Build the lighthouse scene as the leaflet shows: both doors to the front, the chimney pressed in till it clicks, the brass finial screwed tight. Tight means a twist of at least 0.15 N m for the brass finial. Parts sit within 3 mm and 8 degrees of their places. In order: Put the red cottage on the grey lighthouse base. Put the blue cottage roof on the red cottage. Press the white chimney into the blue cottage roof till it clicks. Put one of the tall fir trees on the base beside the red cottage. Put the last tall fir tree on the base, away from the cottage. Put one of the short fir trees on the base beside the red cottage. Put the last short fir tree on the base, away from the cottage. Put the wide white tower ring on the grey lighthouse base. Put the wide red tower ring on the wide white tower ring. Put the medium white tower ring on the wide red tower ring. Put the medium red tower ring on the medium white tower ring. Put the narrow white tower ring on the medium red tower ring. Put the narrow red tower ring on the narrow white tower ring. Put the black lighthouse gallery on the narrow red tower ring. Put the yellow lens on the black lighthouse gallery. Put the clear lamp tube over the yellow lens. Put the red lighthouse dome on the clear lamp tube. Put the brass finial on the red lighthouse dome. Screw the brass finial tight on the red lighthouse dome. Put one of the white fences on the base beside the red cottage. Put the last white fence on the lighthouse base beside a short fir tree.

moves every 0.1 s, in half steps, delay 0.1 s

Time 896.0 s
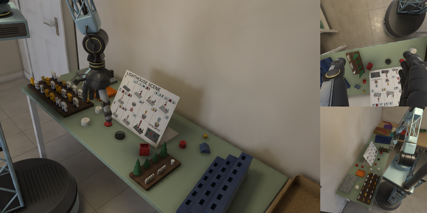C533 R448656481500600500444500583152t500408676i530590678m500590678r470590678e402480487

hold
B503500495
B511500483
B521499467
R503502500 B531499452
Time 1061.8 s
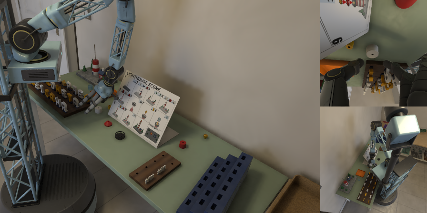C533 R422723593460589521444494418054t500460676i530625657m500537678r470622659e463547560

hold
R500512500
R501526502
R501536502
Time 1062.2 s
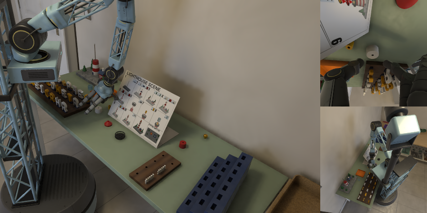C533 R422726593460590521444494418054t500460676i530625657m500537678r470622659e465550560

R503536500t500501500m500498500r500502498
R502532499
R500524500t500504500i500497503m500493499r500500499
R500514500t500503500i500500499m500497500r500503497
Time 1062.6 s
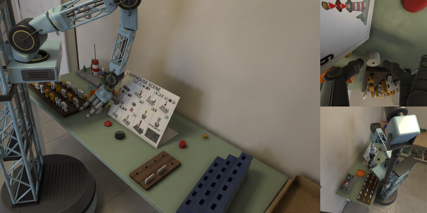C533 R423733593460589521444494418050t500461676i530624657m500535678r470621661e469558560

R500506500t500505500m500495500
R500502500t500505500i500501499m500496500
Rm500495500
Rt500505500m500495500
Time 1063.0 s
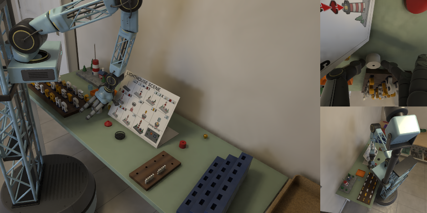C533 R423733593460590521444494418041t500466676i530621660m500530678r470620661e469559560

Rt500505500m500495500
Rt500502500m500497499
Rt500504499i500499500m500493498r500501499
R500496500t500507498i500495504m500488496r500497503
R498476504i500492507r500493505
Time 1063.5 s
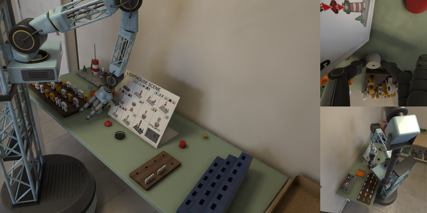C533 R423733593461590521444494418037t500468676i530618663m500528678r470619662e469558560

R495452512t500508498i500493505m500487497r500492506
R492426536i500495504m500488497r500492505
R490410562500502500500i500495503r500492505e440406552
R487406580i500494504r500492505e427402566
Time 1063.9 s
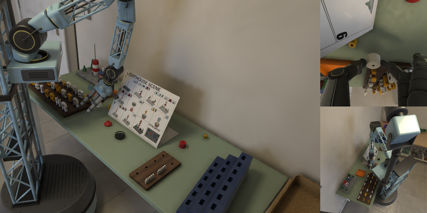C533 R421719600461590521443494418036t500468676i530611668m500528678r470609669e460543566

R485410587r500492505e420408569
R483414594500500500500i500495503r500492504e415416573
R481420601e416426571
R480426605e416436565
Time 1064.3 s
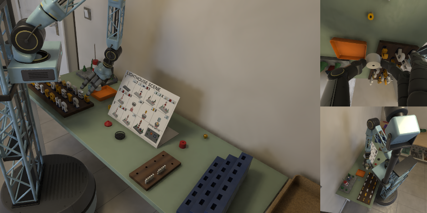C533 R417701620462590521443494418036t500468676i530604672m500528678r470599674e442525581

R478430603i500497501r500496502e418446558
R475434606e422456554
R474440610i500497501r500496502e430464550
R473444613i500495502e434474546
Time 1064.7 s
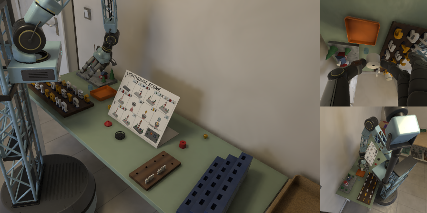C533 R412687642462590520443494418036t500468676i530601674m500528678r470596676e425515593

R476444610e440478541
R475442609i500495502e442480537
R475440609
R474440610
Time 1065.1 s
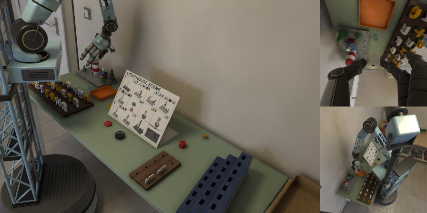C533 R406675665461590520443494418036t500468676i530596676m500528678r470595676e411510602

R472436611
R471438610
R472442611
R475454614501500502500
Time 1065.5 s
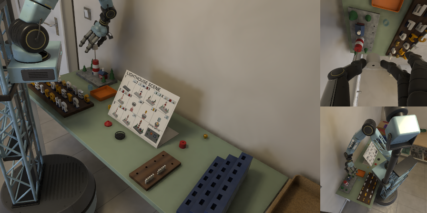C533 R400662689461590520443494418036t500468676i530595676m500528678r470595676e400508609

R473470616
R476496603e480530560
R481516582e473534563
R491530550e478530554
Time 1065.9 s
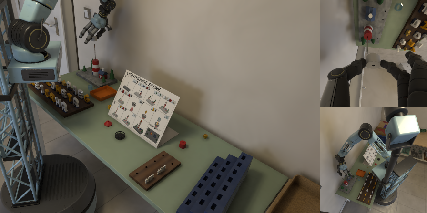C533 R395660710461590520443493418036t500468676i530595676m500528678r470595676e394514621

R497532524e490522535
R502522506503500500500
hold
hold
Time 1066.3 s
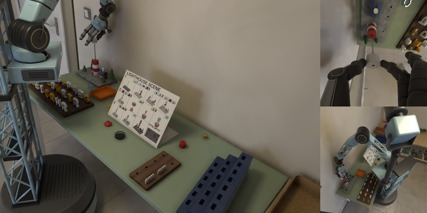C533 R394664714460589520443494418036t500468676i530595676m500528678r470595676e394517626

hold
R502508499
R503518497
R502522499
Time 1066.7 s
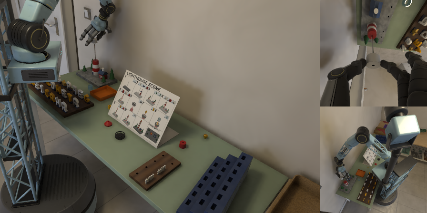C533 R394666713460589521443494418036t500468676i530595676m500528678r470595676e394518626

R500522500
R500526500
R502536499
R503554500
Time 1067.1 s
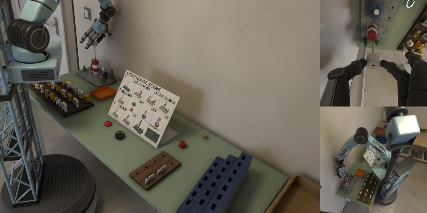C533 R394672713460589521443494418036t500468676i530595676m500528678r470595676e396521629

R502572499
R500584500
R500584500
R500574500
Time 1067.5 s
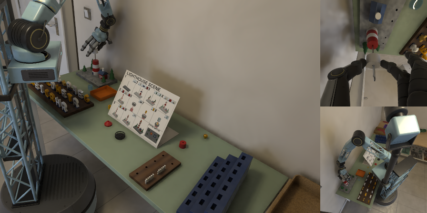C533 R395689714460589520443493418036t500468676i530595676m500528678r470595676e402532636

R500562500
R499546498
R499530498
R499514498
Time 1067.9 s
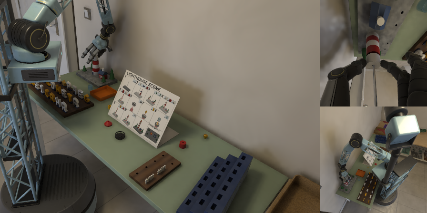C533 R394699713460589520443494418036t500468676i530595676m500528678r470595676e406539640

hold
hold
Rt500506499m500491498
R502502499500502500500t500502499m500497499
Rt500499500m500501500
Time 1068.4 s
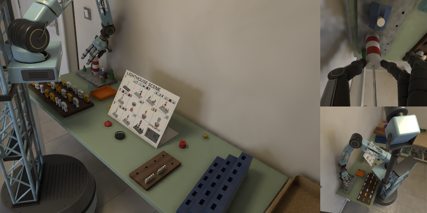C533 R394700713460589521443494418037t500469676i530595676m500528678r470595676e406539640

R500500500500500500500
R500500500t500499500
Rt500499500m500501500
Rt500497500m500503500
Rt500494500i500510495m500507500r500510495
Ri500517491m500505500r500517491
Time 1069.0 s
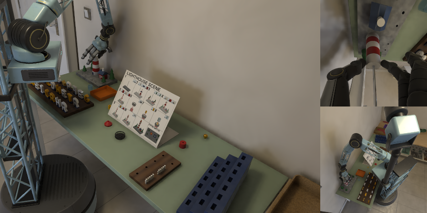C533 R394700714460589521443494418042t500466676i530595676m500531678r470595676e406539640

Rt500497500i500517490r500519489
R502496499i500516489r500516489
R502478496i500513490r500512490
R506458489i500510493r500510492
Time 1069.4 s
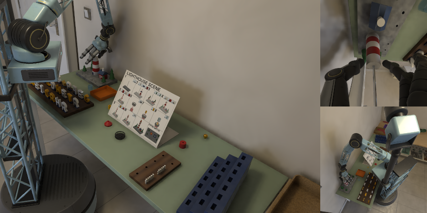C533 R395700714460589521443494418050t500462676i530613666m500536678r470614666e406539640

R523442462500498500500i500506495r500507494
R540438433500496500500i500503497
R557440411500496500500i500501499
R563448398498494501500i500505496r500501499
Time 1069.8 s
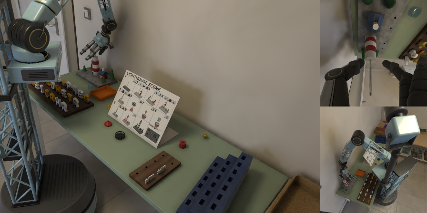C533 R401687704461589521444495417050t500462676i530620661m500536678r470624658e406526629

R567454391498492501500i500505496
R569458387498492501500e524458427
R566460384498490501500e521460426
R564460384498490501500e515464432
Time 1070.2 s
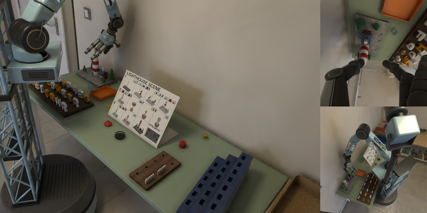C533 R415678682460589519448495415050t500462676i530624658m500536678r470624657e411517613

R565462386498486501500e510468436
R569462387497484500500e510474441
R573464389497484500500
R575464391498482501500
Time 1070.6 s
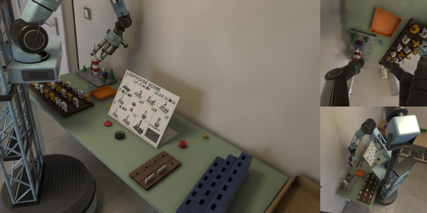C533 R429669658458590515456495410050t500462676i530623658m500536678r470624657e413510599

R573466392498480501500
R573468392498480501500
R570468392497480500500
R569468390497480500500
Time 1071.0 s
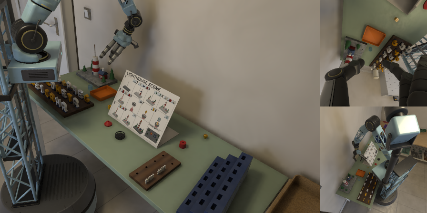C533 R445662636456589510469495405051t500462676i530623658m500536678r470624657e416508589

R570468389497482500500
R573468389497482500500
R578470388497484500500
R578472388497486500500
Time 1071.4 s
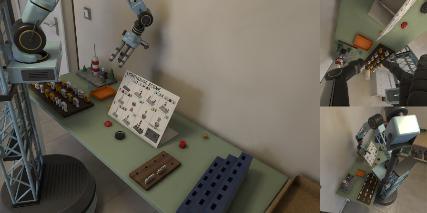C533 R460655613456590504481495402051t500462676i530623658m500536678r470624657e419507581

R580478391500488500500
R581484392500488500500
R584490393497490500500
R584494395497492500500
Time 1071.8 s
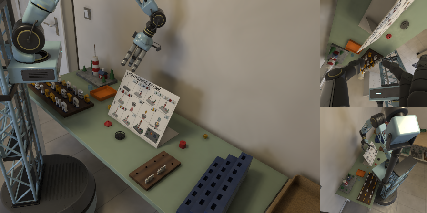C533 R477651590456590500489495401051t500462676i530623658m500536678r470624657e426509574

R584498395e551530461
R584504395500496500500
R588510397500496500500
R591514400498496501500
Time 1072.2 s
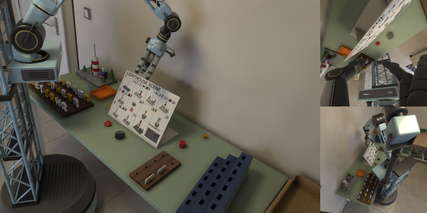C533 R495651568456590498493495400051t500462676i530623658m500536678r470624657e437517566

R591516403497496500500
R589520401499494498500
R591522403499494498500
R593526406500492500500
